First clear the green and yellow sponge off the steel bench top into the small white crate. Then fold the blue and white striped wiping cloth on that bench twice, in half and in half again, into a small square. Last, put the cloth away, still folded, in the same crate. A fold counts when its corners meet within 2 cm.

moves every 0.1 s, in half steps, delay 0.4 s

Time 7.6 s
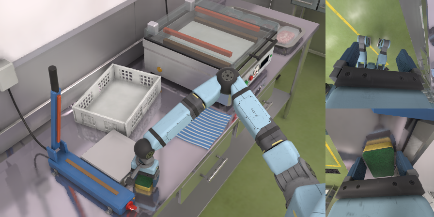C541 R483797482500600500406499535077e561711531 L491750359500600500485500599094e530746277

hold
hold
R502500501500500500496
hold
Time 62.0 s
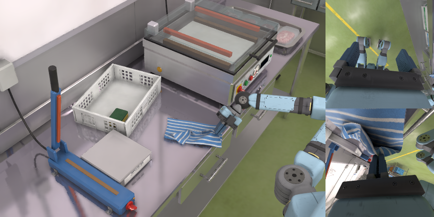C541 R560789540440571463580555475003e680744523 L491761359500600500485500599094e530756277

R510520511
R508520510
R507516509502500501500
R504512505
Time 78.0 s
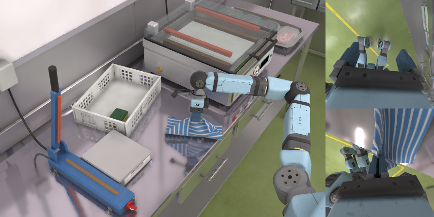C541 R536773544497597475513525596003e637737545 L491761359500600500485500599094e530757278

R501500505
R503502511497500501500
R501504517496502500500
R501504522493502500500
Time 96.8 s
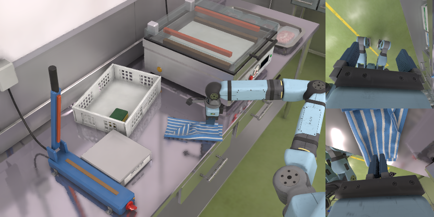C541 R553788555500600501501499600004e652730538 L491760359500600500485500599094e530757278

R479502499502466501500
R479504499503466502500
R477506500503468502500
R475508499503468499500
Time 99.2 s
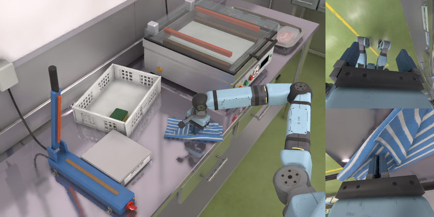C541 R538801554495600504423493563004e639738545 L491761359500600500485500599094e530757277

R500502500500500500507
R500502500
hold
hold
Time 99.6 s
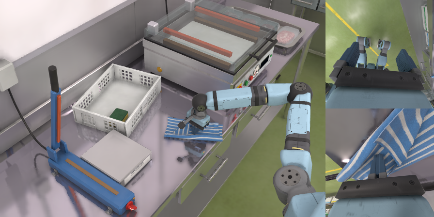C541 R538802554495600504423493563000e639738545 L491761359500600500485500599094e530757277

hold
hold
hold
hold
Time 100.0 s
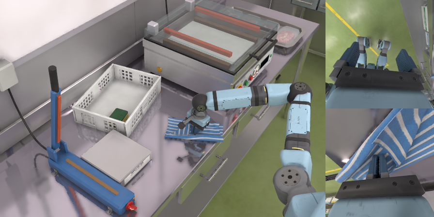C541 R538802554495600504423493563004e639738545 L491761359500600500485500599094e530757277

R500502500
R500504500
hold
R500504500500498500500
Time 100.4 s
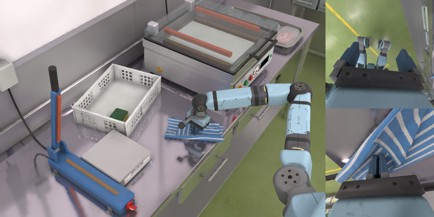C541 R538802554495600504423493563004e639738545 L491761359500600500485500599094e530757277

hold
R499504502500500500507
R495504504
R494502506500500500516
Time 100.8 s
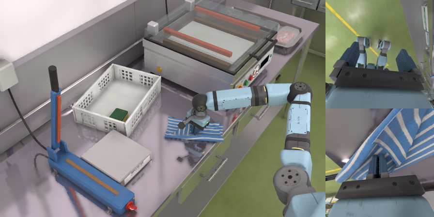C541 R538802554495600504423493563004e639738545 L491761359500600500485500599094e530757277

R493504508
R491504507498500499508
R491504507
R493504508499500497508
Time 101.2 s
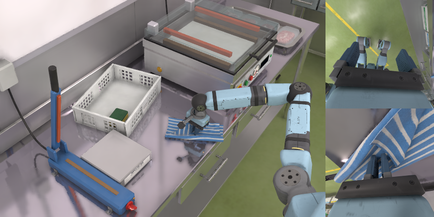C541 R538802555495600504423493563019e638738545 L491761359500600500485500599094e530757277

R493504508499500497500
R490504508498500499509
R490502508
R493502508500500500508
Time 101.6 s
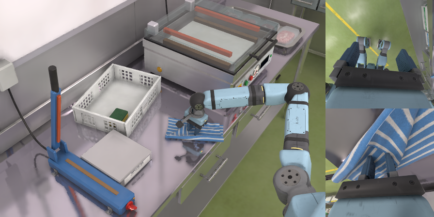C541 R536802556496600503422495563036e636738546 L491761359500600500485500599094e530757277

R493504508
R494504506
R496504502500500500500
hold
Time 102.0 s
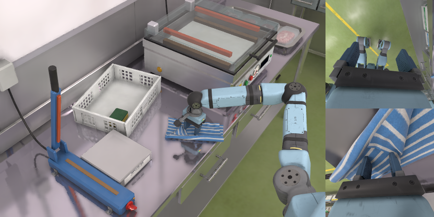C541 R534802558497600502422496563053e634739546 L491761359500600500485500599094e530757277

hold
R499504502500500500509
R496504502
R494504506500502500516
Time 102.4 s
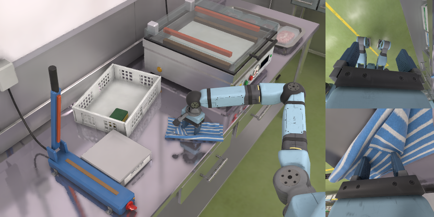C541 R533802558497600502422497563054e633739547 L491760359500600500485500599094e530757277

R493504508
R491504507500500500509
R491504507
R493502508502500501507
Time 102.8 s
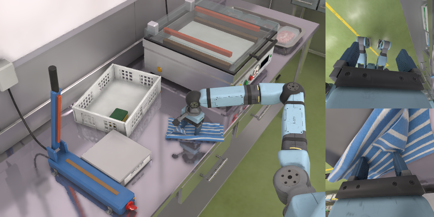C541 R533802559498600501423498563070e632740547 L491760359500600500485500599094e530757277

R493504508
R491504507500500500507
R491504507
R493502508
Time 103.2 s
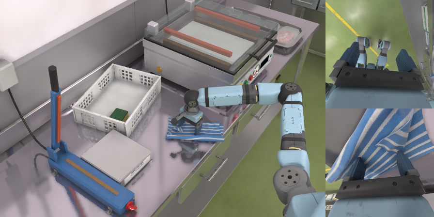C541 R531802560498600501423498563086e630740547 L491761359500600500485500599094e530757277

R494502506
R496504502
hold
hold
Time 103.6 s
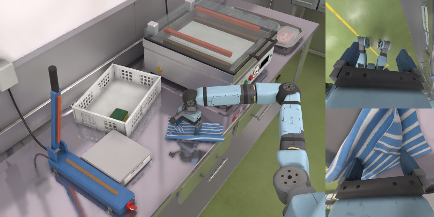C541 R530802561499600501423499563094e629741548 L491761359500600500485500599094e530757277

R499496502
R499486502
R499476502500502500500
R499470502498500499493
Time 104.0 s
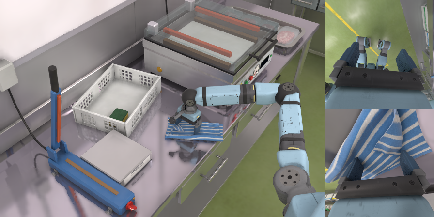C541 R529802562499600501422498563094e628741548 L491760359500600500485500599094e530757277

R492470502499490497500
R486472501501480498488
R479478499500474500500
R475480499500474500496
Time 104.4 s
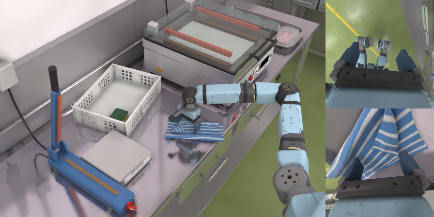C541 R529797562499600500423499563091e628741548 L491760359500600500485500599094e530757278

R476484497500480500500
R482490499500488500500
R489494498500494500500
hold
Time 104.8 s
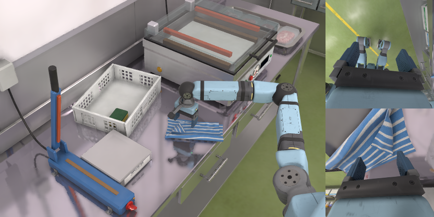C541 R526792562500600500414500551075e626742548 L491760359500600500485500599094e530757278

hold
hold
R501506503
R500512504500500500497
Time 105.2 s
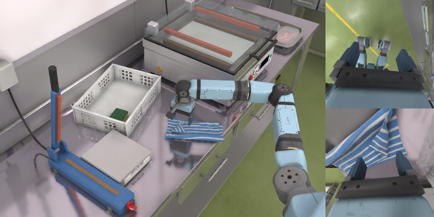C541 R522790561500600500410500543075e622743549 L491761359500600500485500599094e530757278

R497518505500498500507
R496524502
R497526501
R499526502
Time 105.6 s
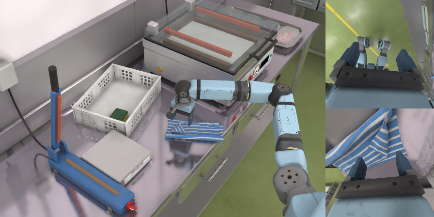C541 R522791562500600500410500543075e622743549 L491761359500600500485500599094e530757277

R499524502
R500524500
R500520500
R500514500
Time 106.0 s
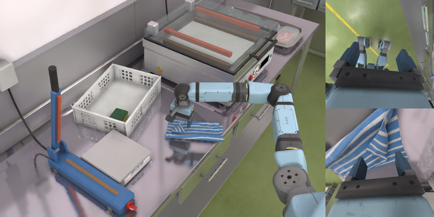C541 R522797563500600500409500542072e621743549 L491761359500600500485500599094e530757277

hold
hold
hold
R497500501500500500492
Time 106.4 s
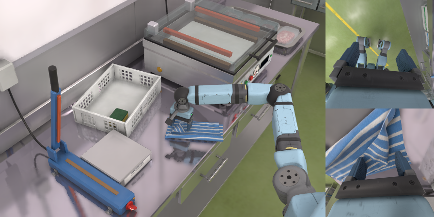C541 R522801563500600500409500542072e620743549 L491761359500600500485500599094e530757277

R495500501500500500484
R493500503
R493500503500500500493
R493500503
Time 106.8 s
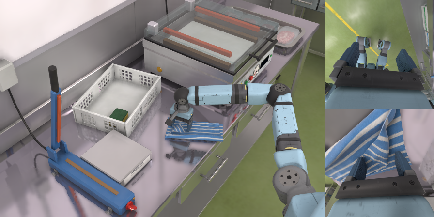C541 R522802563500600500409500542072e620743549 L491761359500600500485500599094e530757277

R493500503500500500493
R493500503
R493500503500500500492
R493500503
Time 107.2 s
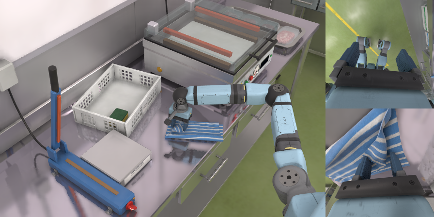C541 R520802563500600500409500542049e619744549 L491761359500600500485500599094e530757277

R493500503
hold
hold
hold
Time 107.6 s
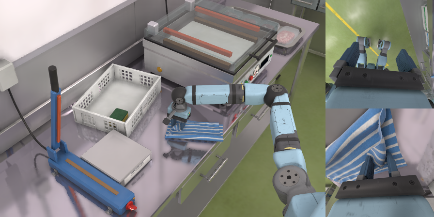C541 R519802564500600500409500542034e617744550 L491761359500600500485500599094e530757277

R497500501500500500493
R495500504500500500486
R492500505
R493500503500500500480
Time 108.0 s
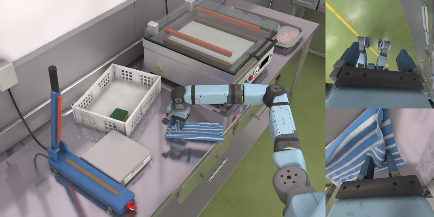C541 R518802564500600500409500542034e617745550 L491761359500600500485500599094e530757277

R495500501
R496500502500500500495
R496500502
R493500503500502500495
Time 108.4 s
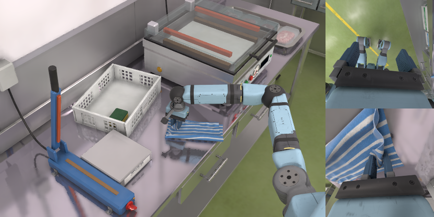C541 R517802565500600500409500542013e616745550 L491761359500600500485500599094e530757277

R493502503
R493502503
hold
hold
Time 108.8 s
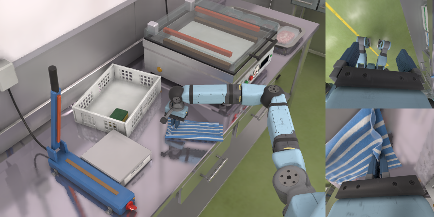C541 R516802565500600500409500542003e614746550 L491761359500600500485500599094e530757277

hold
R501496498498500499500
R502490497497500498500
R500486496496500495500
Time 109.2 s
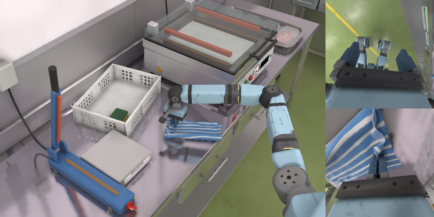C541 R515802566500600500410500543003e613746550 L491761359500600500485500599094e530757277

R501482494494498494500
R501480494494500494500
R503480495494500494500
R503480495493500491500
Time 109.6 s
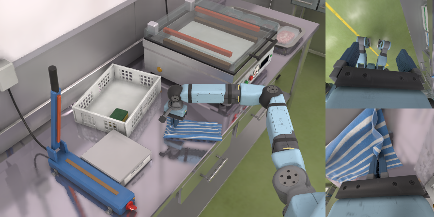C541 R515800565501600499410502543003e613746550 L491761359500600500485500599094e530757278

R503480495492502490500
R503478495492502490500
R505474496492504490500
R505480496492504490500
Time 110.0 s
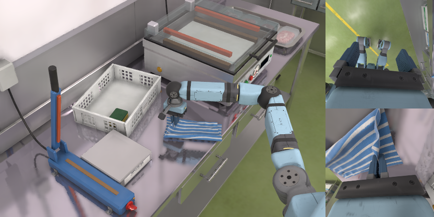C541 R516796564506600494410508542003e612747550 L491761359500600500485500599094e530757278

R502488497492504490500
R502498501493504489500
R500504507493502489500
R499510513492502490500
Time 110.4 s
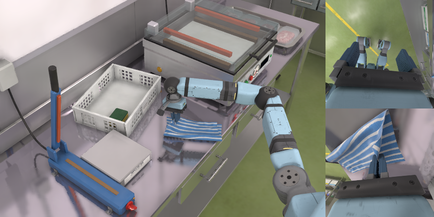C541 R516791563513598488412517544003e609748550 L491761359500600500485500599094e530757278

R500514516492502490500
R499516518493502489500
R499516518494502490500
R498516515493502491500
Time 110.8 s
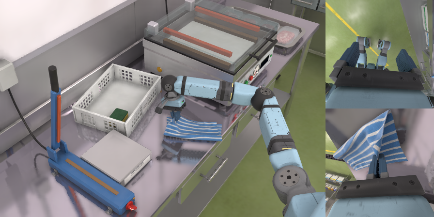C541 R517790564520596481414527544003e605749550 L491761359500600500485500599094e530757277

R499514513495504492500
R498514511495504492500
R498514511495502492500
R499516513497502493500
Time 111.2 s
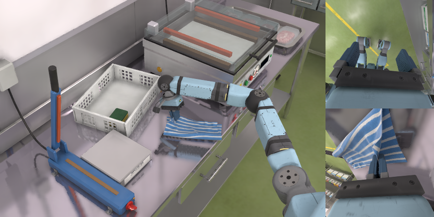C541 R516794568527593475418536544003e600752550 L491761359500600500485500599094e530757277

R498516511496502495500
R500514507496502495500
R500510507
R500504504499500497500
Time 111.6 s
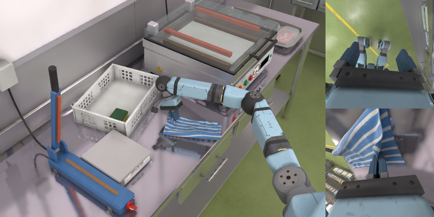C541 R516797570532590471421542544003e596754549 L491761359500600500485500599094e530757277

hold
R498500499
hold
hold
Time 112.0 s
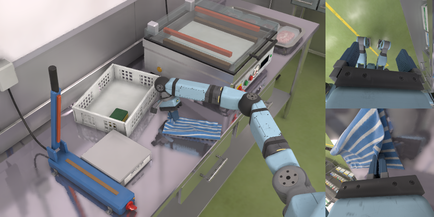C541 R516800572534589469423545544003e593756549 L491761359500600500485500599094e530757277

R501496498501500503500
R501490494
R502484489501500505500
R500482488503502507500
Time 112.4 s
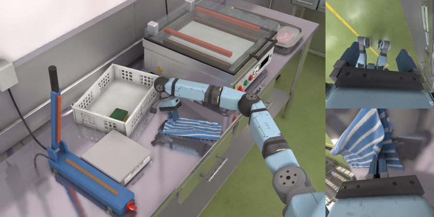C541 R516800572535588469423546544003e592756549 L491761359500600500485500599094e530757278

R503482488505502508500
R501482487504500509500
R499480486502500508500
R502480485503502507500
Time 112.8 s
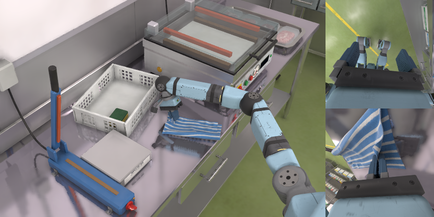C541 R516797570532590470421543545003e595755549 L491761359500600500485500599094e530757278

R502482485503502507500
R500482484504502505500
R500484484504502505500
R500484484504502505500
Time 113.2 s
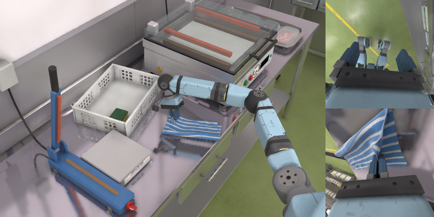C541 R516793567526593472419536547003e599752550 L491761359500600500485500599094e530757278

R502482485504502505500
R502482485504502505500
R500484484504502505500
R500484484504504505500
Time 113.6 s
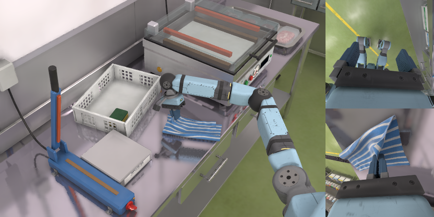C541 R516789564521594475419531549003e603750550 L491761359500600500485500599094e530757278

R502482485502504504500
R503482483501504503500
R502484485502504504500e509504501
R500484484502504504500
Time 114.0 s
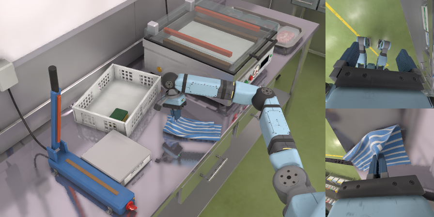C541 R517785560518596478419527551003e606749550 L491761359500600500485500599094e530757278

R500486488
R501490491501502503500
R500496496
R500498500500500500500
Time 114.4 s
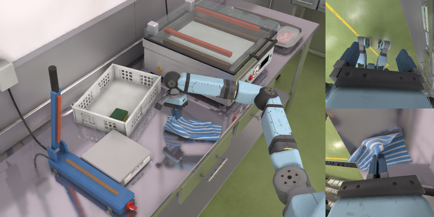C541 R517781557514597479419523555003e609748550 L491761359500600500485500599094e530757278

hold
hold
hold
R502504504
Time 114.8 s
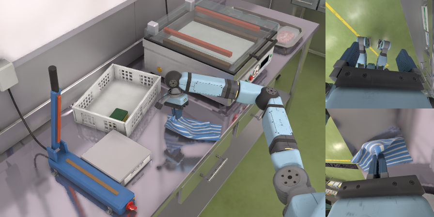C541 R517779555512597480420522556003e610748550 L491760359500600500485500599094e530757278

R502508508498500499500
R502510513497500498500
R501512517498500496500
R503514518498500496500
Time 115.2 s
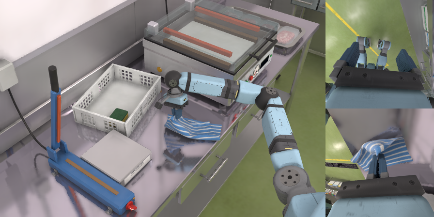C541 R517779555513597480420522555003e609748550 L491761359500600500485500599094e530757278

R501514517497500498500
R500514519497500498500
R500514519498500496500
R500516516496500495500
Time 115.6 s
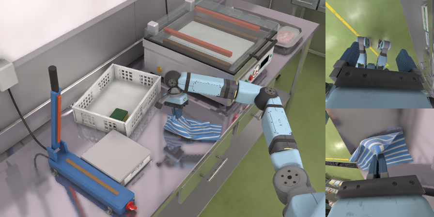C541 R518782558515596478420525555003e609748550 L491761359500600500485500599094e530757278

R501516517
R500516519498500496500
R500514519498500496500
R500516516498500496500
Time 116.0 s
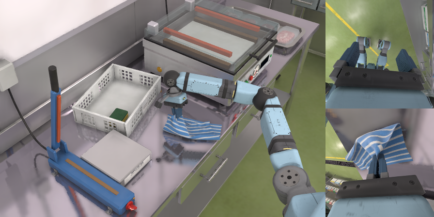C541 R518785562517595475421529554003e607749550 L491761359500600500485500599094e530757278

R500516516498500496500
R499516518498500496500
R500516516498500496500
R500516516498500496500
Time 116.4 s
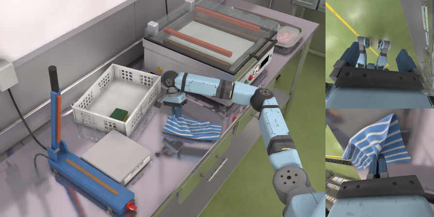C541 R518789567520594473422532553003e605750550 L491761359500600500485500599094e530757278

R498518515498502496500
R498518515498502496500
R500518516498502496500
R500518516
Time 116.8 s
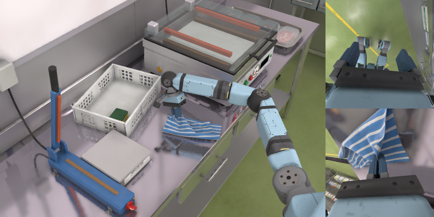C541 R518792570523593470423536553003e602751550 L491761359500600500485500599094e530757278

R498518515498502499500
R498514511498502499500
R500510507499502497500
R500504504
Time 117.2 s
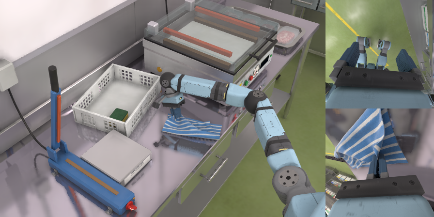C541 R518796574525592468425539553003e599753550 L491761359500600500485500599094e530757278

hold
R500500500
hold
hold
